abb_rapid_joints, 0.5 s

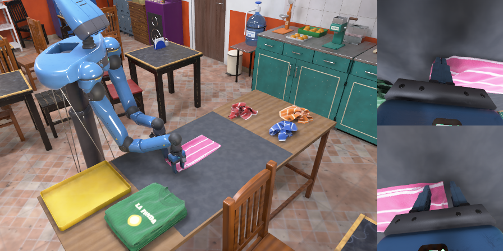R joints 14 15 97 1 -111 -144, 512 -318 815, 3 2 -100, -76 -65 -3, 48. L joints -51 24 84 0 -93 1, 430 -207 823, 16 -19 -97, 76 65 0, 2. Torso joints 631. Base. Camera 617 -1591 1981, -2 83 -56, 100 0 -3
T_ROB_R: MoveAbsJ [14.0,15.2,96.7,1.4,-110.7,-144.1], vmax, fine, tool0;
T_ROB_R: g_MoveTo 47.9;
T_ROB_L: MoveAbsJ [-50.5,23.6,84.2,-0.4,-93.3,1.2], vmax, fine, tool0;
T_ROB_L: g_MoveTo 1.9;
Set_torso [630.5];
Set_base [0.0,0.0,0.0];

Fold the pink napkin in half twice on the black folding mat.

T_ROB_R: MoveAbsJ [14.3,15.1,95.5,1.4,-109.5,-144.4], vmax, fine, tool0;
T_ROB_L: MoveAbsJ [-50.4,23.8,83.5,-0.2,-93.1,1.1], vmax, fine, tool0;
T_ROB_L: g_MoveTo 0.0;
Set_base [-0.1,0.0,0.0];
